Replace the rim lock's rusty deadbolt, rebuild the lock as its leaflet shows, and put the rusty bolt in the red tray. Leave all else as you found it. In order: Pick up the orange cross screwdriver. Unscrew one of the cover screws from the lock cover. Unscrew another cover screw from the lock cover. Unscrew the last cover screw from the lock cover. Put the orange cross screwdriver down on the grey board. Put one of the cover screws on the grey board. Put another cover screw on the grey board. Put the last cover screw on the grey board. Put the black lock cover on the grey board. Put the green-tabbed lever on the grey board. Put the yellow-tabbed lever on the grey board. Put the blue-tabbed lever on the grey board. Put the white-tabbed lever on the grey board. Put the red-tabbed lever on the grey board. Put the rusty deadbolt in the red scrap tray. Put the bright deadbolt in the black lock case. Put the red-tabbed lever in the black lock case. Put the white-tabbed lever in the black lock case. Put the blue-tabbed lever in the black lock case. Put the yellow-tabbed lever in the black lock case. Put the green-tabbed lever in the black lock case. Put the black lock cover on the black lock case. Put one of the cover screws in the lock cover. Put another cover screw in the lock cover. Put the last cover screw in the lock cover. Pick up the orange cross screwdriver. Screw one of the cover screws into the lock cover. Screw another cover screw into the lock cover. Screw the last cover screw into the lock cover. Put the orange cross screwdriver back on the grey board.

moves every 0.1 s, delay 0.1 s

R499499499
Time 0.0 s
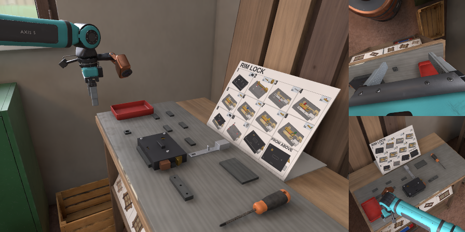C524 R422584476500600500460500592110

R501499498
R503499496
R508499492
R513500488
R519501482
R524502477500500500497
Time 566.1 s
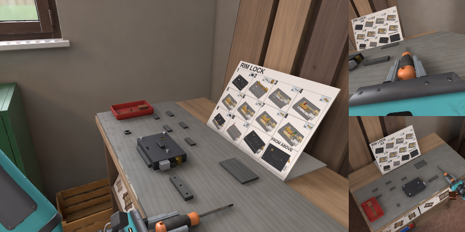C524 R504611354590505543543500410033

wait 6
R498497501
R498494501499500500500
R497490500499500501500
R496487499
R496483499499500502500
R496479500498500503500
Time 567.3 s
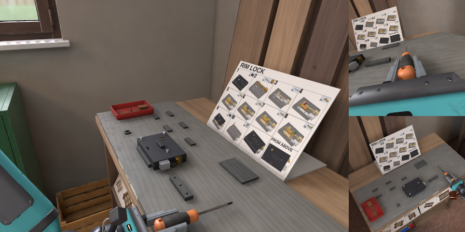C524 R503608354590507543543500410033

R496475503497500505500
R495474507496500507500
R495475512495499509500
R496478516494498511500
R496480518494498513500
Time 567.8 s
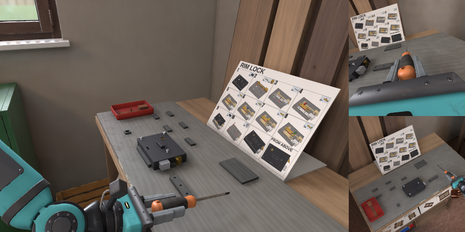C524 R501598356588519543544499410033

R496479519494498513500
R494478518493498513500
R494478518493498513500
R494478518493498513500
R495478518493498512500
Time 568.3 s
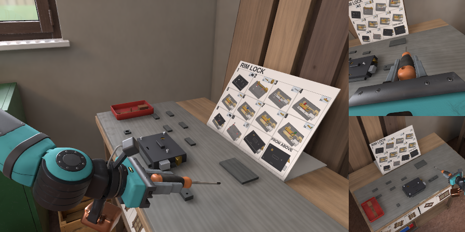C524 R500590364581541543547500412033

R494477518493498512500
R494477519493498512500
R495480521494498512500
R496483523494498512500
R497486524493498511500
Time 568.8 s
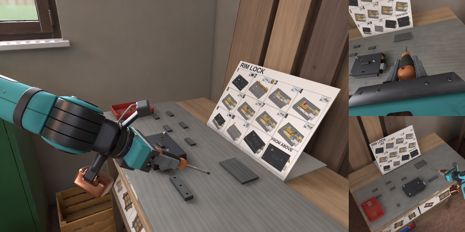C524 R498581373570559540550500413033

R496486525492497511500
R496486525491495509500
R496487524488491508500
R497488525483484505500
R498488526479477502500
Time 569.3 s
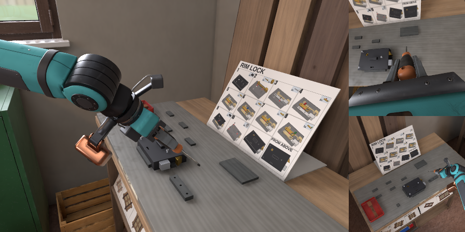C524 R496575383557575535557495418033

R497486526475469500500
R496485525474464498500
R496484524473461498500
R498485524475459498500
R498485524476458499500
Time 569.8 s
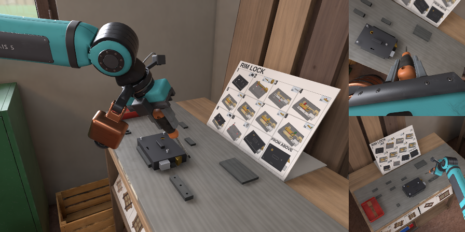C524 R495570394542587528588470463033

R498486525477457500500
R497489526478456501500
R497492527479455502500
R496495527480454504500
R495496527481454505500
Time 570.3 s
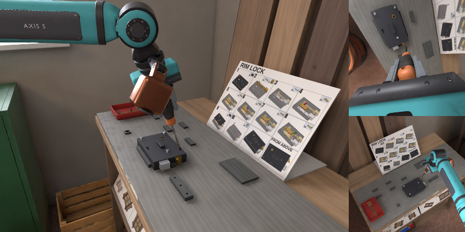C524 R495565405525595518588470537033

R495496527483453506500
R496496526485453507500
R497498525487452509500
R497500522489453509500
R498503517493457507500
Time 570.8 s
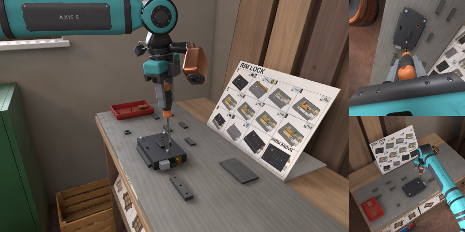C524 R493564417506600504541494591033

R498504510496463504500
R498504505499473501500
R498503501500482500500
R499501500
R499500500500496500500
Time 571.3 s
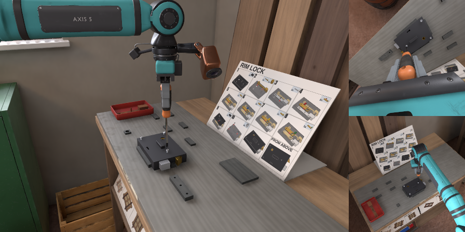C524 R493567421500600500495500600033

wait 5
R499499499
hold
hold
R499498499
hold
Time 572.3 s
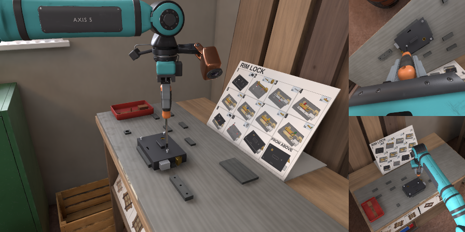C524 R493567421500600500493500600033

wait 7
R498499500500495500500
R498499500500489500500
R498499500500478500500
R498499501500468500500
R498499501500457500500
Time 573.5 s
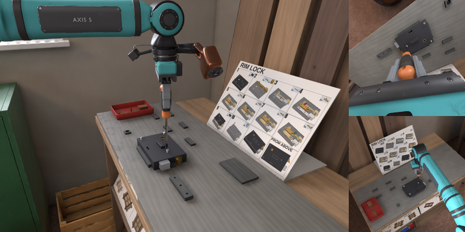C524 R493567421500600500481500598033

R498499499501450500500
R498499498501445500500
R498500498501444500500
R498500500500443500500
R498499500500443500500
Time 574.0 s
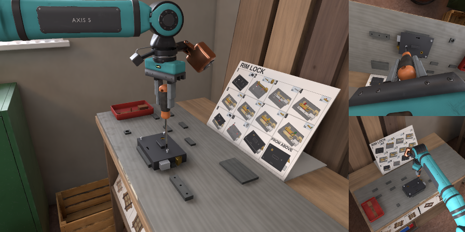C524 R492567420500600500419500559033

R498499499500443500500
R498499498500443500500
R499499498500443500500
R499498498500442500500
R499499498500442500500
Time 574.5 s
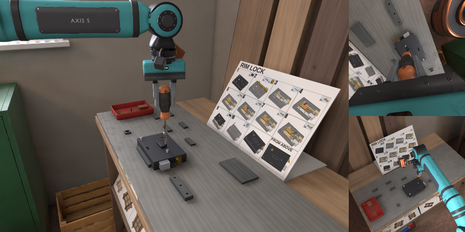C524 R492568420500600500403500475033

R501499498500442501500
R501500498500443501500
R501500498500444500500
R500499499500449500500
R500499500500456500500
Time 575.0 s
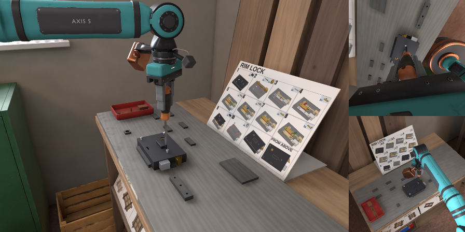C524 R492568419500600500458500409033

R500499501499467500500
R500500501499478500500
R499499499500489500500
R499499499500495500500
hold
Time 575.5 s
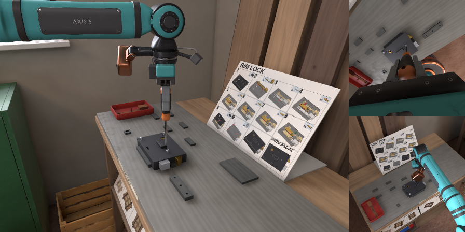C524 R493568419500600500505500400033

hold
hold
R499498500
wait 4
R500499501
hold
R501499501
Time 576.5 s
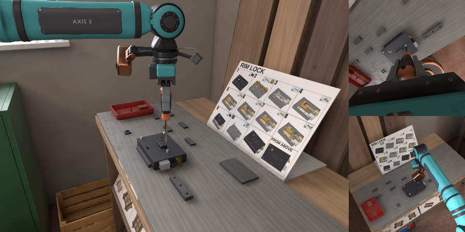C524 R493568419500600500506500400033

R501499501
R501498502
hold
R500498501
hold
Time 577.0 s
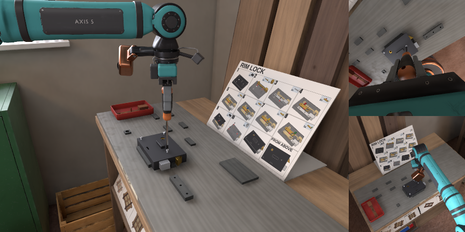C524 R494568420500600500506500400033

hold
R499499500
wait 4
R499499500
hold
R498501500
R498502500
R498502500
R499502500
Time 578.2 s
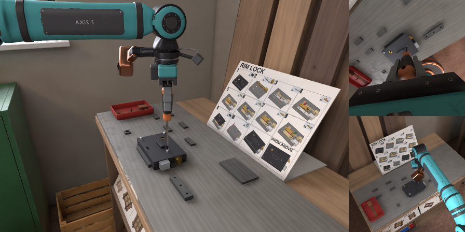C524 R494569420500600500506500400033

hold
R499501500
hold
hold
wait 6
R499501501500504500500
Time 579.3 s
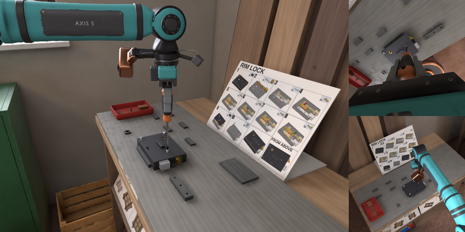C524 R494570420500600500506500400033

R498501501500509500500
R498501500500519500500
R498501499501528500500
R497501499501538500500
R497501499501544500500
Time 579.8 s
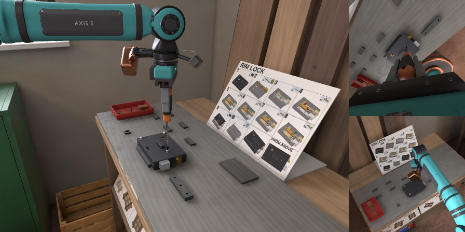C524 R493570420500600500482500402033

R496501501500547500500
R498501501500548501500
R497501500501548501500
R498501500501548501500
R496501500501548500500
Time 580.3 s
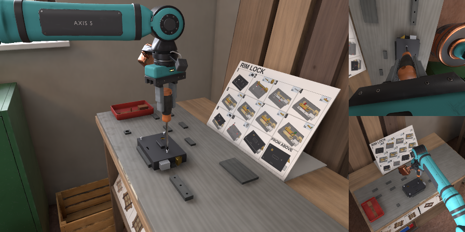C524 R493570420500600500422500438033

R498501501500548501500
R497501500501549501500
R497501500501549501500
R497501500501549501500
R497501501500548501500
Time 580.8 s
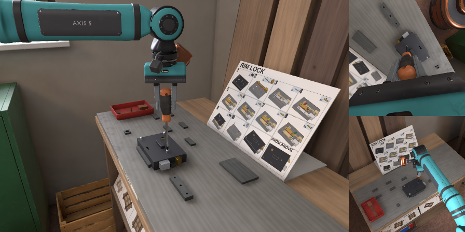C524 R493570420501600500400501507033

R497501501500548501500
R497501501500548501500
R498501501500548501500
R499501500501548502500
R500501501500549502500
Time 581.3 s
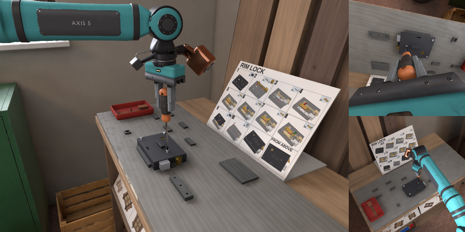C524 R493570421501600500431501572033

R498501501500549501500
R499501501500549501500
R499501501500548501500
R499501500501548501500
R499501502500548501500
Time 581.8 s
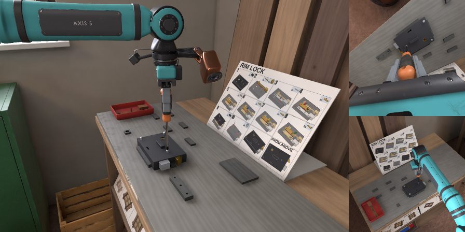C524 R493570421501600500497500600033

R499501501500548501500
R499501501500548501500
R499501499501549501500
R499502499501549501500
R499501499501549501500
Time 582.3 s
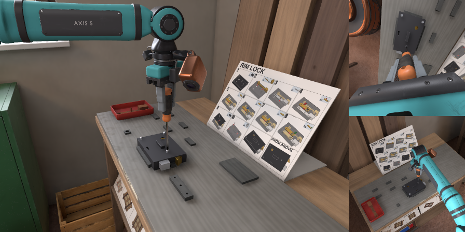C524 R493570421501600500565499576033

R499501500500547501500
R498501500500544501500
R498502500500539501500
R500501499501529502500
R499501500501520502500
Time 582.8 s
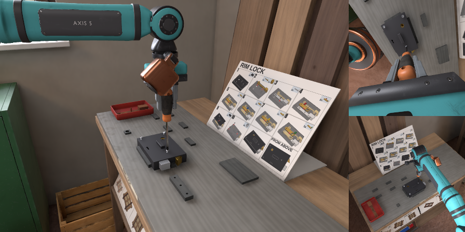C524 R493570421502600500598498519033

R499501500
R498501501500505501500
hold
hold
hold
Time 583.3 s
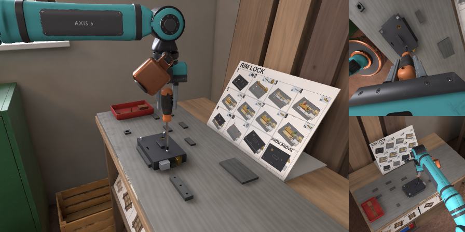C524 R494570421501600499600499506033

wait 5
R499498500
R498496500
R498494500
R497492499501499500500
R498493501500494501500
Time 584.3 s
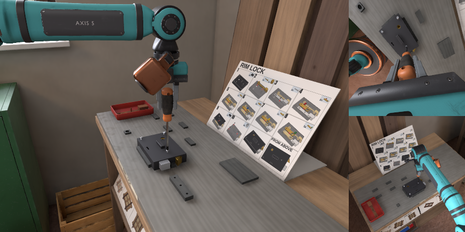C524 R494569421501600500600499506033

R498496500500488500500
R499499501500475500500
R499499501500463500500
R499499501500450500500
R498499501500443499500
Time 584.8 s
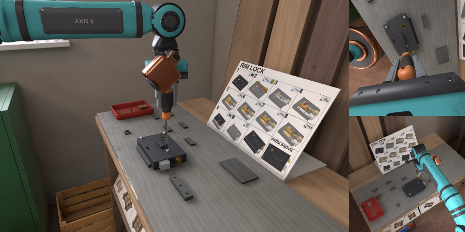C524 R493568421500600500595500532033

R496498500500438499500
R496498500500437499500
R498498500500436500500
R498498498501436500500
R498498498501436500500
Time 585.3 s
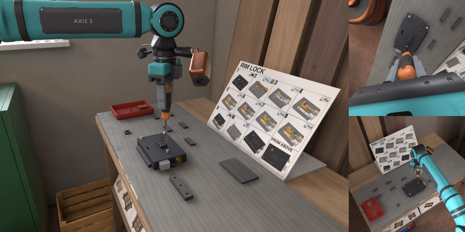C524 R493568421500600500531500595033

R498498498501437500500
R497498499500437499500
R499499499500436500500
R499499499500436500500
R499499497501436500500
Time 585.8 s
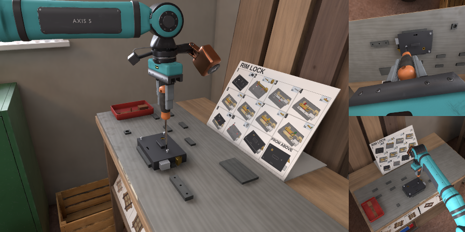C524 R492568421500600500438500578033

R499499497501436500500
R499498497501436500500
R499498498500436500500
R499498498500437500500
R499498499500437500500
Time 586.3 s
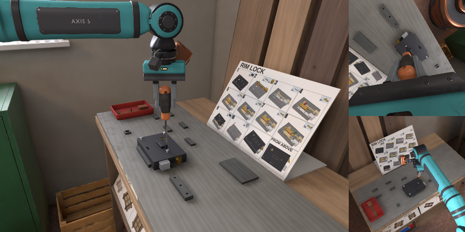C524 R492568420500600500400500491033

R500498499500436500500
R500499501499436500500
R500499501499437500500
R500499501499442500500
R502499500500449501500
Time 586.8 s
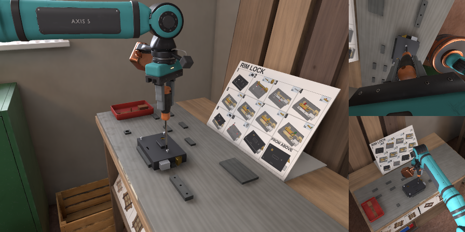C524 R493568420501600500452500412033

R502499500500462501500
R501498499500475500500
R500498501499487500500
hold
hold
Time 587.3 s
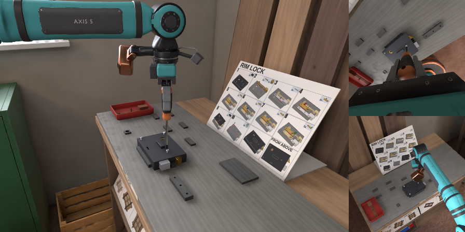C524 R493568419500600500505500400033

hold
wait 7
R500499500
hold
R501499500
hold
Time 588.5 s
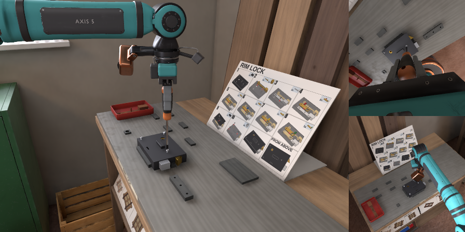C524 R494568420500600499506500400033

hold
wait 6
R499500500
R499502501
R499504501
R499504501
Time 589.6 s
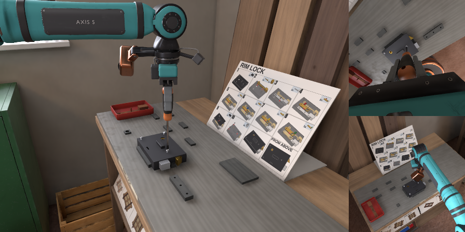C524 R494569420500600500506500400033

R499504501
hold
R498502500501503499500
R499502499501509500500
R499502499501519500500
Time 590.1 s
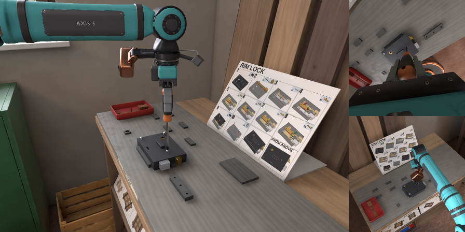C524 R494570420500600499504499400033

R499503499501528500500
R498502499501537500500
R498502500500543500500
R498502501500547500500
R497503501500548500500
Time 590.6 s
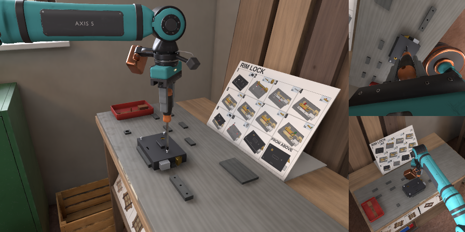C524 R494570420500600499456499410033

R497502499501549500500
R498502500501548500500
R497502500501548500500
R497502500501548500500
R497502500501549500500
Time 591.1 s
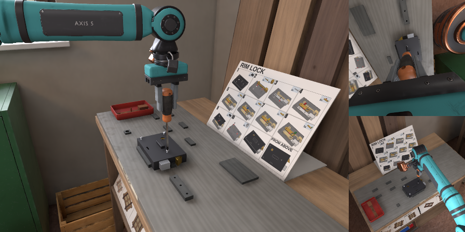C524 R493570420500600499407500463033

R496502500501549500500
R498502502500548501500
R498502503500548501500
R498502502501548501500
R497502502501548500500
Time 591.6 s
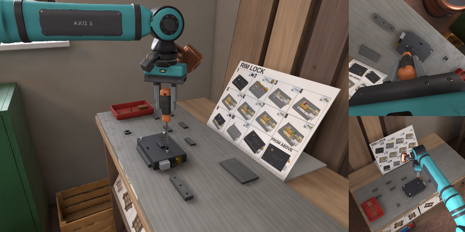C524 R493570421500600499406500535033

R498502502501548500500
R499502502501549501500
R500502502501549501500
R499502502501548500500
R499502502501548500500
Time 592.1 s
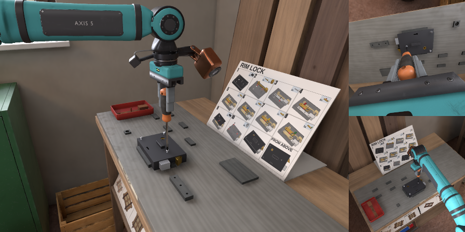C524 R493570421500600499455501589033

R499502502501548500500
R499502500502548500500
R499502500502548500500
R500502501501549500500
R501502501501549501500
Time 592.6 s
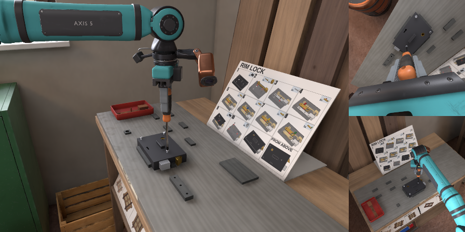C524 R493570421501600500526500597033

R501502500501548501500
R500502500501548500500
R500502500501548500500
R500502501500548500500
R499501500501544500500
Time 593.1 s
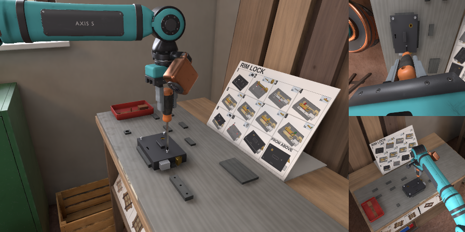C524 R494570421500600500584500554033

R499501500501539500500
R500501499501529500500
R501501499501520501500
hold
hold
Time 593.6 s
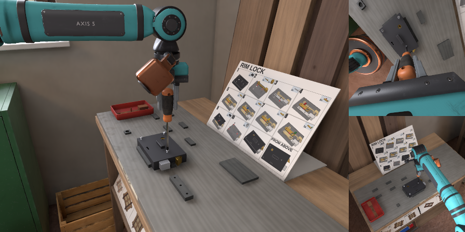C524 R494570421500600500600500509033

R498501501500501499500
hold
hold
hold
hold
hold
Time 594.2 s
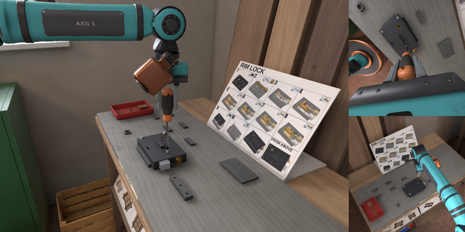C524 R494570421500600499600500507033

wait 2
R499499500
R499496500
R499494500
R499492500
R500494499501495500500
R499496500500488500500
R498498500500475500500
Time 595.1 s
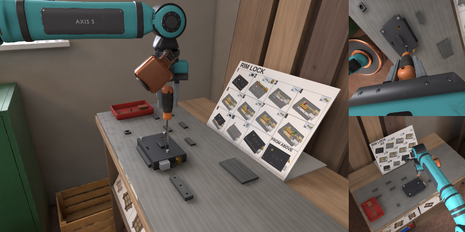C524 R494568421500600500600500510033

R498498501500463500500
R498498501500450500500
R497499501500443499500
R497499501500438499500
R497498500500437499500
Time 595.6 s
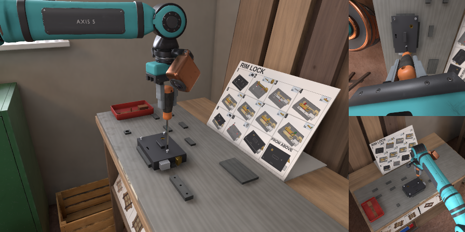C524 R494568421500600500572500569033

R497498500500436499500
R498498500500436500500
R497498499500436500500
R498499498501437500500
R498499498501437500500
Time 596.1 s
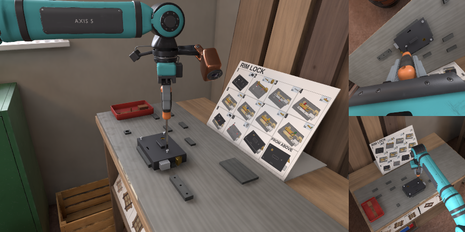C524 R493568421500600499482500598033

R498499498501436500500
R499499499500436500500
R499498499500436500500
R500498499500436500500
R499498499500436500500
